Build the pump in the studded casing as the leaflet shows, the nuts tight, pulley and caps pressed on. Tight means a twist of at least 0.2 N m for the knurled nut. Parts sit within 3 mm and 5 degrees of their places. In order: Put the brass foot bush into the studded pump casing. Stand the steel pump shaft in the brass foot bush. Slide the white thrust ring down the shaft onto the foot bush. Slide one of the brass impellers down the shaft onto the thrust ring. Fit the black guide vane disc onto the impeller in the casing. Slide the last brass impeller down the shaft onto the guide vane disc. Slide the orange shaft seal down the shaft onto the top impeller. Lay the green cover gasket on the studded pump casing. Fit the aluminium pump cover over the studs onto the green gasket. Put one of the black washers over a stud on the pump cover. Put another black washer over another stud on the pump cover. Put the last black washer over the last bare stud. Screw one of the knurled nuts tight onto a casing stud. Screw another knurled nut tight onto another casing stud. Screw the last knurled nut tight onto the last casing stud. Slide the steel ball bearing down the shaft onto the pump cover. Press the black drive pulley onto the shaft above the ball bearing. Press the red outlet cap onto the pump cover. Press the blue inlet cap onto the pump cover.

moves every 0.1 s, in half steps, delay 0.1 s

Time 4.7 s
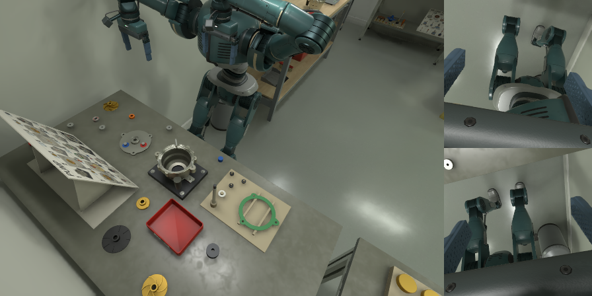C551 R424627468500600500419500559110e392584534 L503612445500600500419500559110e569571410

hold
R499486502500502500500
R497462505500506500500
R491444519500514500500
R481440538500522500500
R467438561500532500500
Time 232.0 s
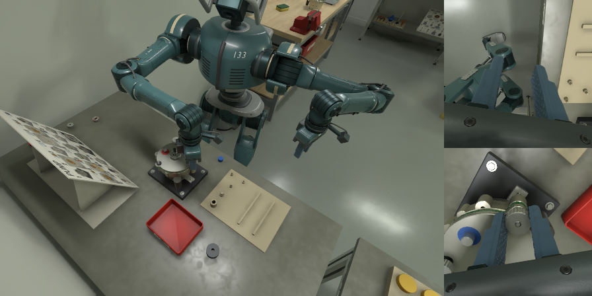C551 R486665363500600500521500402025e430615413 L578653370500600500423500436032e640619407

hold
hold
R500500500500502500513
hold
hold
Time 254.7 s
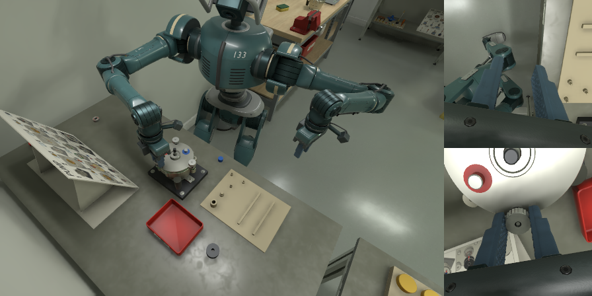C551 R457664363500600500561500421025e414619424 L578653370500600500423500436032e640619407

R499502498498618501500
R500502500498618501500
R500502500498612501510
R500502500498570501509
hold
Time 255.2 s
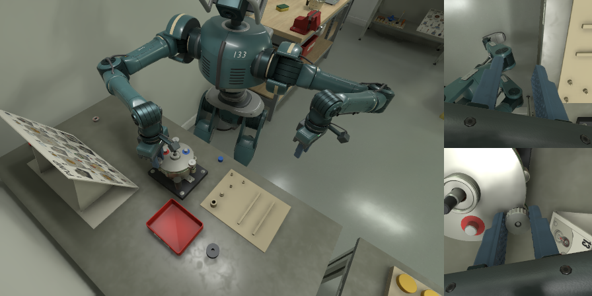C551 R457665363499600500455500411031e414620424 L578654370500600500423500436032e640619407

hold
R500500500500500500500
hold
hold
hold
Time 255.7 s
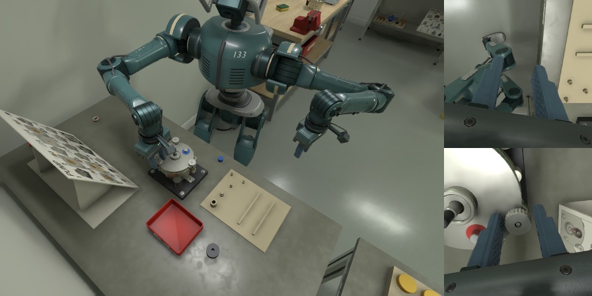C551 R457665363499600500451500413034e414620424 L578653370500600500423500436032e640619407

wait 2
R500498500500452500500
R500498500500406500500
R498500501500384500500
R500500500500384500500
R500500500500382500500
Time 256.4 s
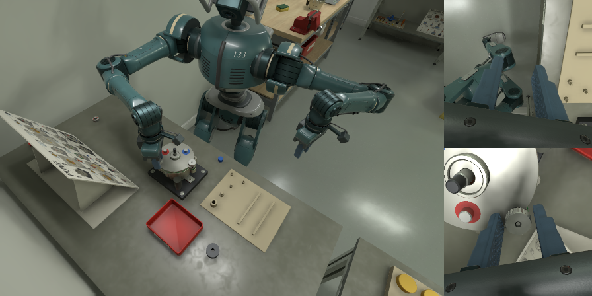C551 R457665363500600500524500403034e414619424 L578653370500600500423500436032e640619407

R500500500501384502500
R498500501501384502500
R500500500500382500500
R500500500502382499500
R500500500501382502500
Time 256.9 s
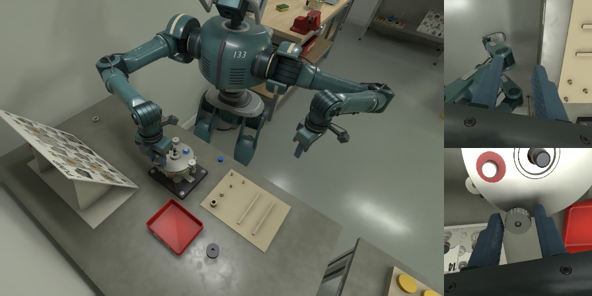C551 R457665363500600500596500473034e414618424 L578653370500600500423500436032e640619407

R500500500500382500500
R500500500500382500500
R499500498500384500500
R500500500500382500500
R500500500501384502500
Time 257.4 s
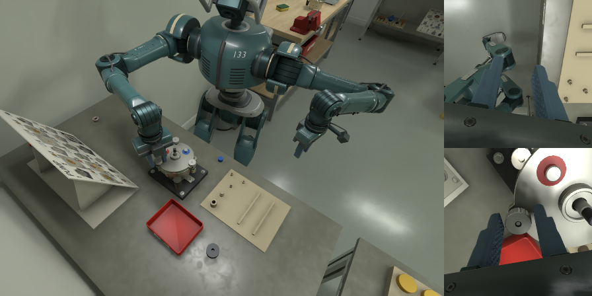C551 R457665363500600500570500571034e414617424 L578653370500600500423500436032e640619407

R500500500501382502500
R500500500500382500500
R500500500502382499500
R500500500500384500500
R500500500500384500500
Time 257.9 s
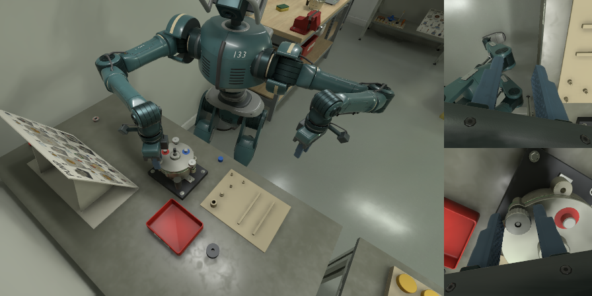C551 R457665363500600500472500596034e414616424 L578653370500600500423500436032e640619407

R500500500501384502500
R500500500501384502500
R500500500500382500500
R500500500500384500500
R500500500501382502500
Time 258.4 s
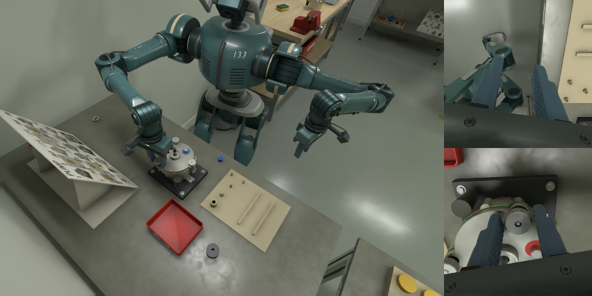C551 R457665363500600499403500522034e414616424 L578653370500600500423500436032e640619407

R500500500501390502466
R500500500502430499500
hold
R500500500500496500500
hold
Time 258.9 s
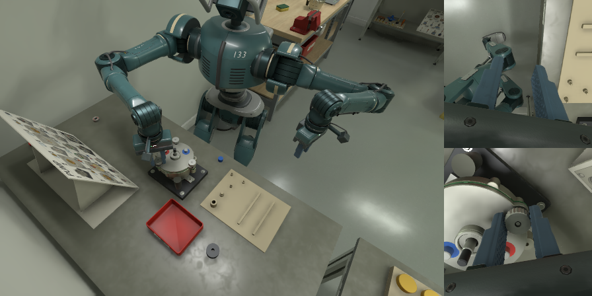C551 R457665363500600500405500470026e414615424 L578653370500600500423500436032e640619407

hold
R500500500500548500500
R500500500500594500500
R500500500500616500500
R500500500500618500500
R500500500500618500500
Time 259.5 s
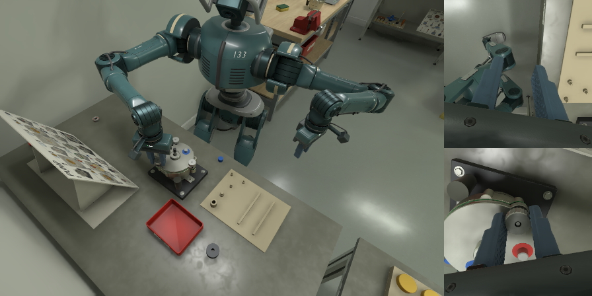C551 R457665363500600500403500523026e414616424 L578653370500600500423500436032e640619407

R500500500498616501500
R500500500498616501500
R500500500499616498500
R500500500499618498500
R500500500498618499500
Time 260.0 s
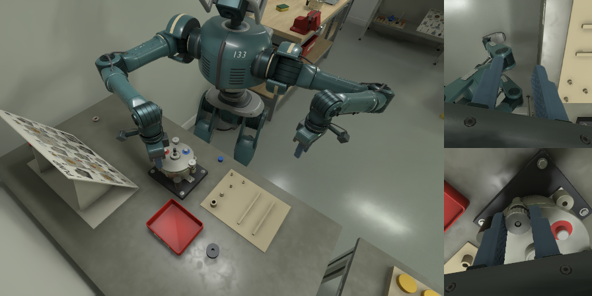C551 R457665363500600500483500598026e414616424 L578653370500600500423500436032e640619407

R500500500498618501500
R500500500498616501500
R500500500498618501500
R500500500498618501500
R500500500498616501500
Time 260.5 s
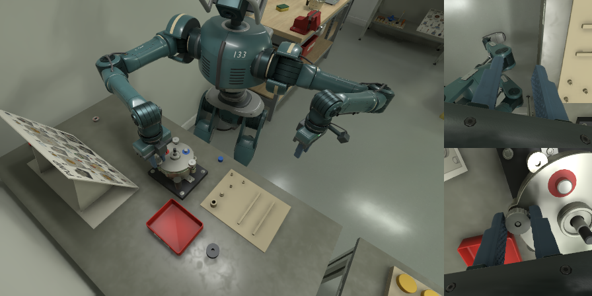C551 R457665363500600500571500570026e414617424 L578653370500600500423500436032e640619407

R500500500498616501500
R500500500500618500500
R500500500500618500500
R500500500500616500500
R500500500498616501500
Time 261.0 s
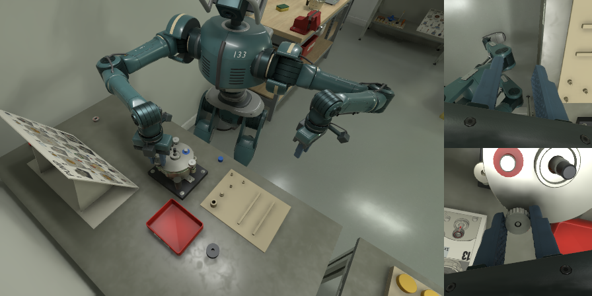C551 R457665363500600500593500463026e414618424 L578653370500600500423500436032e640619407

R500502500498618501500
R500502500499618498500
R500502500499616498500e497498503
R500502500499616498500
R500502500500616500500
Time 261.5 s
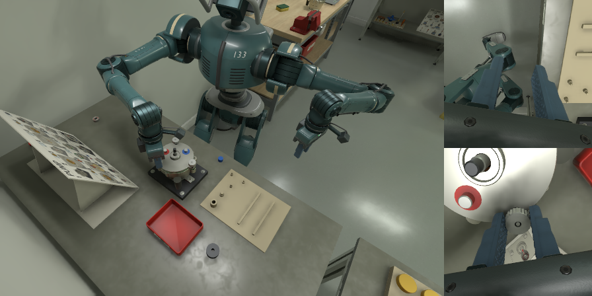C551 R457665363500600500513500401026e414618424 L578654370500600500423500436032e640620407

R500502500498612501510
R500502500498570501508
R500500500500528500500
hold
hold
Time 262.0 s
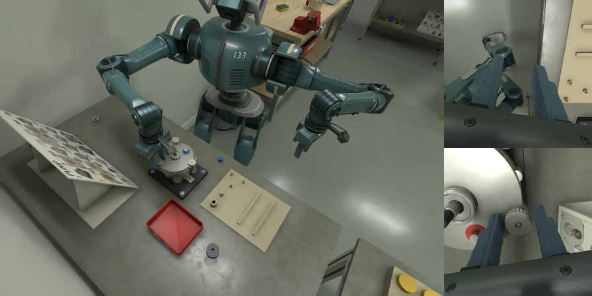C551 R457665363500600500451500413034e414619424 L578653370500600500423500436032e640620407

hold
R500500500500452500500
R500500500500404500500
R500500500500384500500
R500500500500384500500
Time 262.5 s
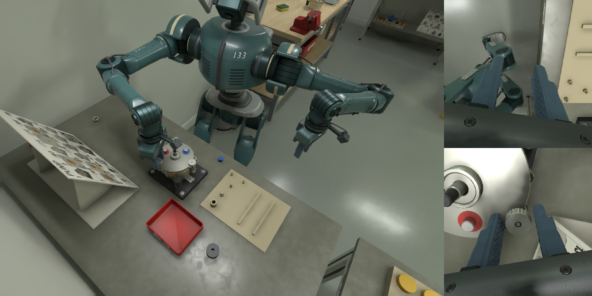C551 R457665363500600500504500400034e414619424 L578653370500600500423500436032e640620407

R500500500500384500500
R500500500500384500500
R500500500501384502500
R500500500501382502500
R500500500500382500500
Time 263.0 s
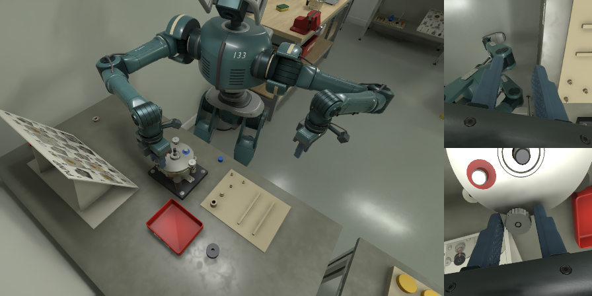C551 R457665363499600500589501454034e414618424 L578653370500600500423500436032e640620407

R500500500500384500500
R499500498500382500500
R499500498500382500500
R500500500500382500500
R500500500501382502500
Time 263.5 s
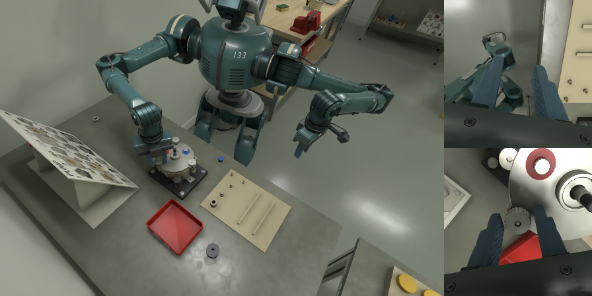C551 R457665363500600500583500555034e414617424 L578653370500600500423500436032e640620407

R500500500501384502500
R500500500500384500500
R500500500500382500500
R498500501500384500500
R500500500501384502500
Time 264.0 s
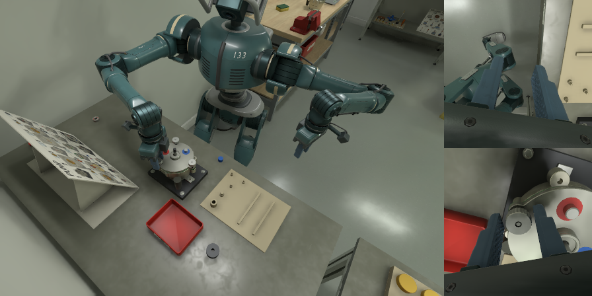C551 R457665363500600499493501600034e414616424 L578653370500600500423500436032e640620407

R500500500501382502500
R500500500502382501500
R500500500502384499500
R500500500500384500500
R500500500500382500500
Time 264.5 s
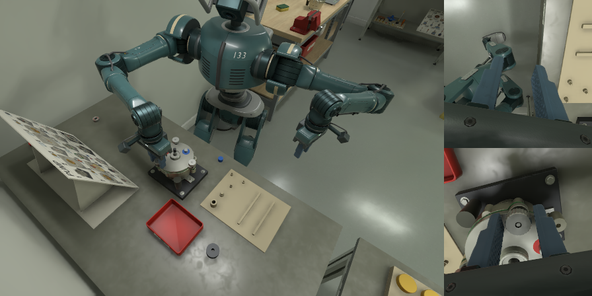C551 R457665363500600500409500542034e414616424 L578653370500600500423500436032e640620407

R500500500501382502500
R500500500501390502466
R500500500500432500500
R500500500500474500500
hold
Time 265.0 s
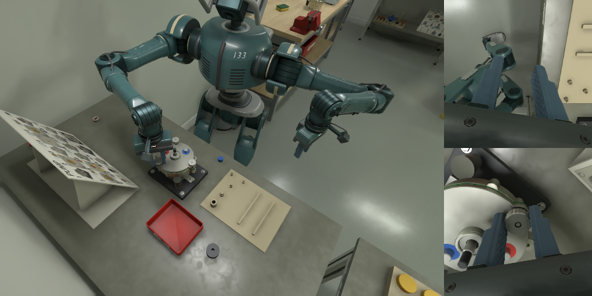C551 R457665363500600500405500470025e414616424 L578653370500600500423500436032e640620407

hold
hold
R500500500500548500500
R500500500500594500500
R500500500500616500500
R500500500500616500500
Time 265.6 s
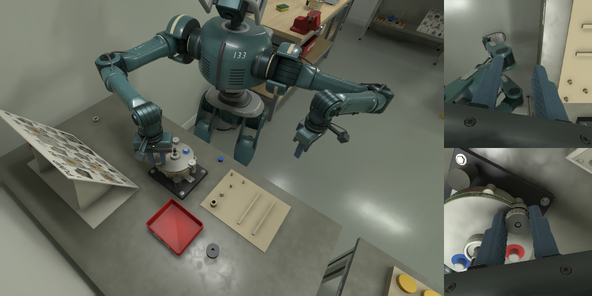C551 R457665363500600500400500503025e414616424 L578653370500600500423500436032e640620407

R500500500499618498500
R500500500499618498500
R500500500498616499500
R500500500498618499500
R500500500498618499500
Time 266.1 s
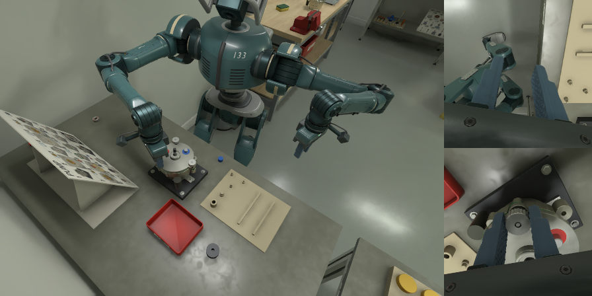C551 R457665363500600500462500593025e414617424 L578653370500600500423500436032e640620407

R500500500498618499500
R500500500498616501500
R500500500498618501500
R500500500498616501500
R500500500498618501500
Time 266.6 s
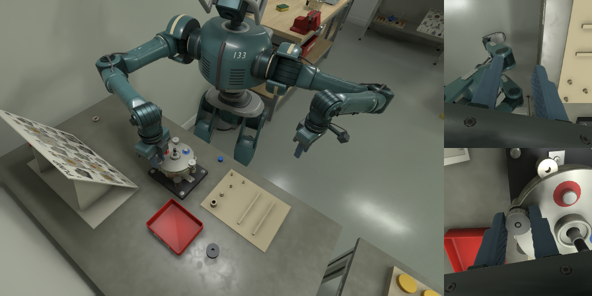C551 R457665363500600500554500584025e414617424 L578653370500600500423500436032e640620407

R499500498498618501500
R499500498498616501500
R499500498498618501500
R499500498498618501500
R499500498498616501500
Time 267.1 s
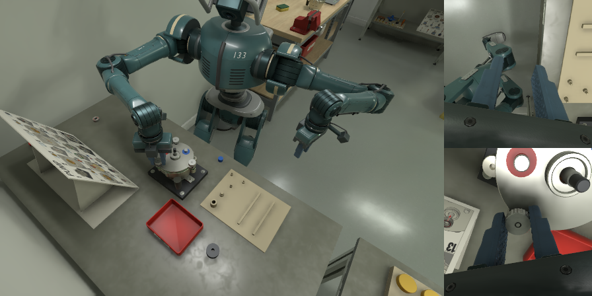C551 R457665363500600500600500493025e414618424 L578653370500600500423500436032e640620407

R499500498498618501500
R499500498498618501500
R499500498498618501500
R499500498498616501500
R499500498498618501500
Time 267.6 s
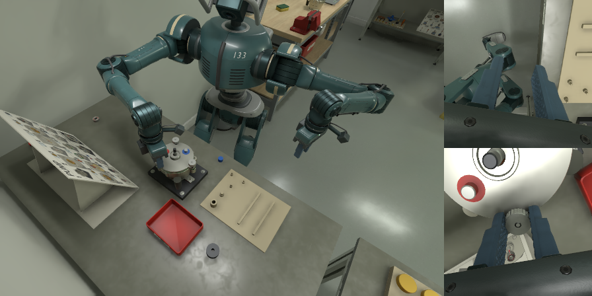C551 R457665363500600500534500406025e414619424 L578653370500600500423500436032e640620407

R500500500498618501500e500500500
R500500500498610501510
R500500500498570501509
R500502500500526500500
R500500500500504500500
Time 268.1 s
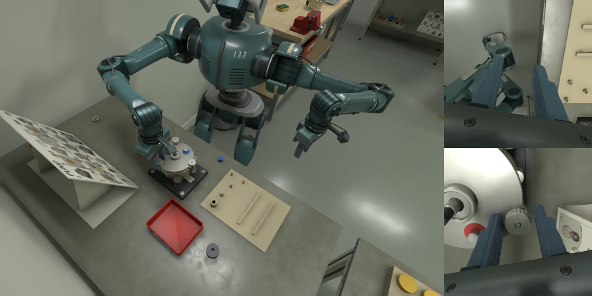C551 R457665363500600500452500412034e414620424 L578654370500600500423500436032e640619407

R500500500
hold
hold
R500500500500452500500
R500500500500404500500
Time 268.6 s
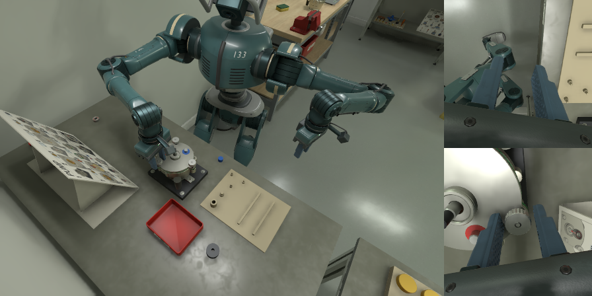C551 R457665363500600500462500407034e414620424 L578653370500600500423500436032e640619407

R500500500500382500500
R500500500500382500500
R500500500501380502500
R498500501501378502500
R500500500500380500500
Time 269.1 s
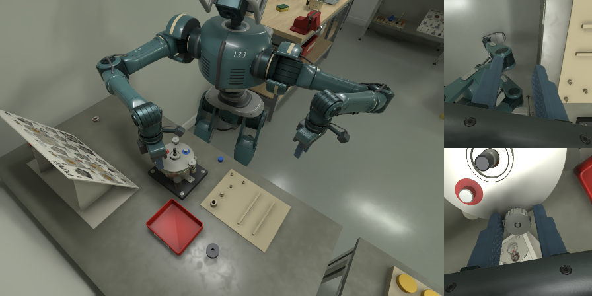C551 R457665363500600500555500417034e414619424 L578653370500600500423500436032e640619407

R500500500500380500500
R500500500500380500500
R500500500501380502500
R500500500501382502500
R500500500500380500500
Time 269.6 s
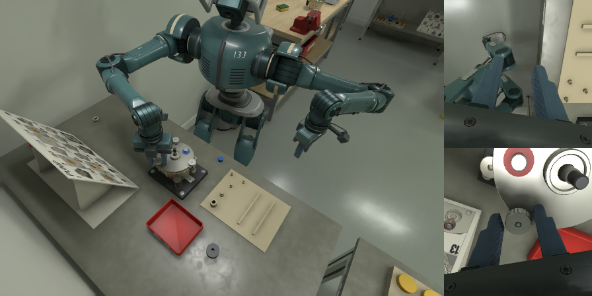C551 R457665363499600500599501510034e414618424 L578653370500600500423500436032e640619407

R500500500500380500500
R500500500500380500500
R500500500500382500500
R500500500502382501500
R500500500501380502500
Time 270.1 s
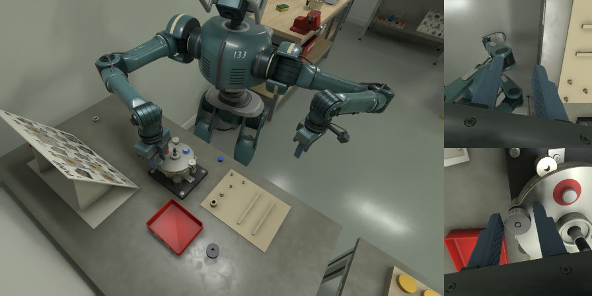C551 R457665363500600500528500596034e414617424 L578653370500600500423500436032e640619407

R500500500500380500500
R498500501500380500500
R500500500500378500500
R500500500501380502500
R500500500501380502500
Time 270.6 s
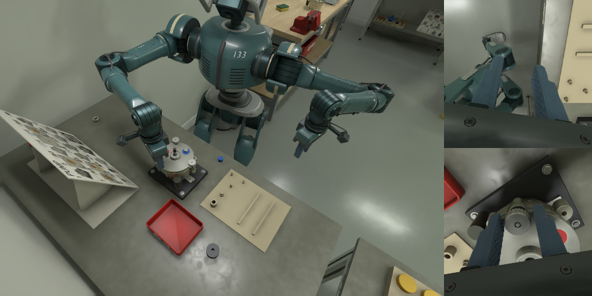C551 R457665363500600499435500576034e414616424 L578653370500600500423500436032e640619407

R500500500501380502500
R500500500502390499466
R500500500502430499500
R500500500500472500500
R500500500
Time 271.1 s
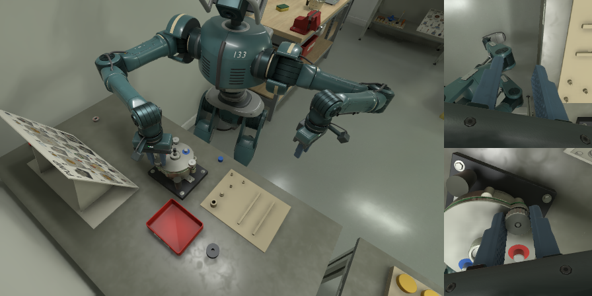C551 R457665363500600500400500501025e414616424 L578653370500600500423500436032e640619407

hold
hold
R500500500500548500500
R500500500500596500500
R500500500500618500500
R500500500500618500500
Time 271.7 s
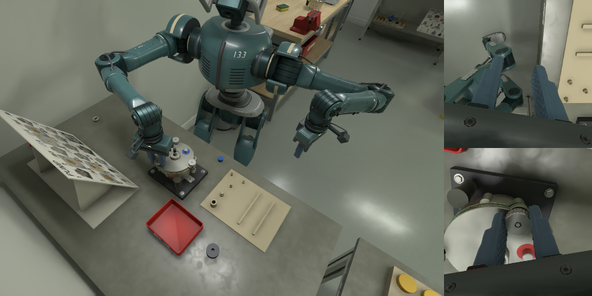C551 R457665363500600500410500543025e414616424 L578653370500600500423500436032e640619407

R500500500500622500500
R500500500499622498500
R500500500499620498500
R500500500498620501500
R500500500498620501500
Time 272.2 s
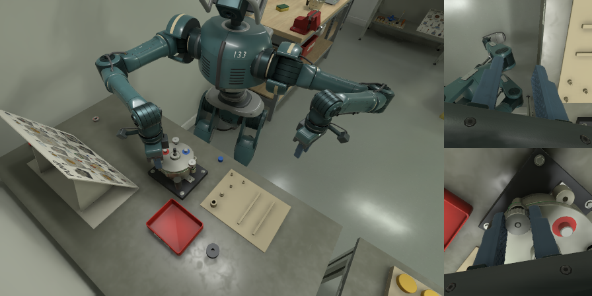C551 R457665363500600500496500600025e414617424 L578653370500600500423500436032e640619407

R500500500498620501500
R500500500498620499500
R500500500500620500500
R500500500500620500500
R500500500500622500500
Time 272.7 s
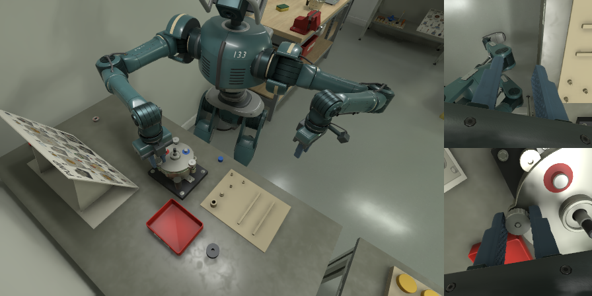C551 R457665363500600500586500551025e414618424 L578653370500600500423500436032e640619407

R500500500498622501500
R500500500498620501500
R500500500500620500500
R500500500499620498500
R500500500499620498500
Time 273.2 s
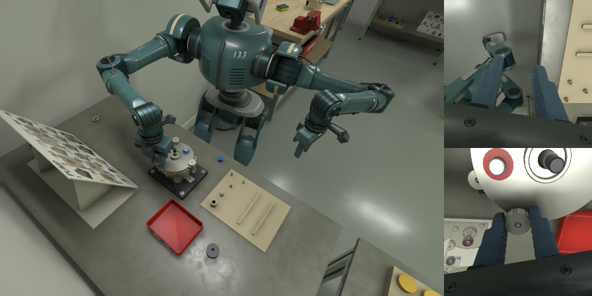C551 R457665363500600500585500447025e414619424 L578653370500600500423500436032e640619407

R500502500498620501500
R500502500498620501500
R500502500499616498500e497498503
R500500500500460500500e500500500
hold
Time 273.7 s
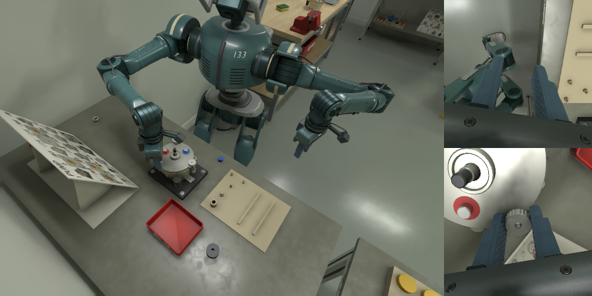C551 R457665363500600500506500400027e414619424 L578654370500600500423500436032e640619407

hold
R500500500500486500500
hold
R500500500500506500500
R500500500500516500500
